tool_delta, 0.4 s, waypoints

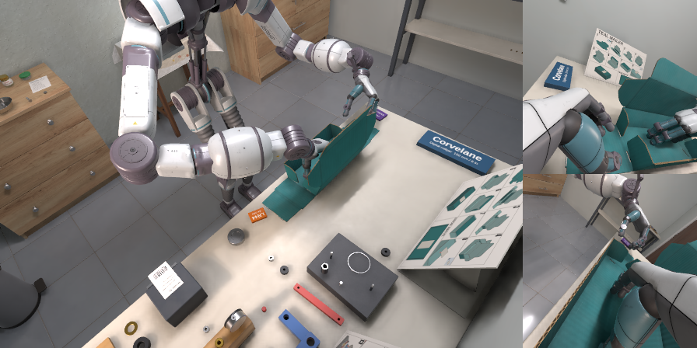R 120 886 740, 11 99 -9, 70 -2 71, 107, tips 17 -6 153, 27 121 155, 6 123 155. L 280 837 959, -58 55 -59, -71 0 70, 40, tips 21 -28 153, 30 -88 155, 6 -89 154. Base. Camera 907, -8 77 63, 99 10 0

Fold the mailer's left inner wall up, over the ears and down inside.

R503497519502501500502t504499500i503503500m500500500 L499480464499487499502t500501500i500499500m500500500 B500500500
